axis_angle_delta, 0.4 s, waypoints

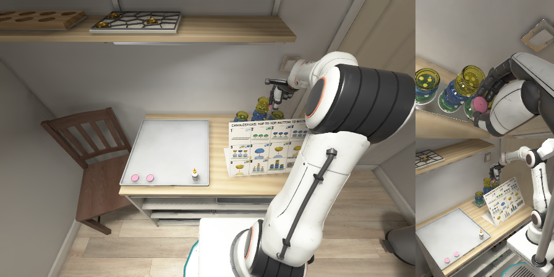R 710 -193 261, 1 0 -100, 98 -19 1, 31, tips 22 39 176, 34 92 178, 9 91 178, -14 60 83, -30 58 75. Base. Head 0 50. Camera 18 156 828, 64 0 -77, 0 -100 0

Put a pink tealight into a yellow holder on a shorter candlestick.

position: 4.7 -8.3 -3.8; rotation: -0.03 0.02 1.00 0.8; gripper: 1.6; thumb: 0.1 0.5 -0.1; index: -0.1 -0.4 -0.1; middle: 0.0 -0.2 -0.1; ring: 0.0 0.0 0.0; little: 0.1 0.0 0.0
base: 0.0 0.0 0.0
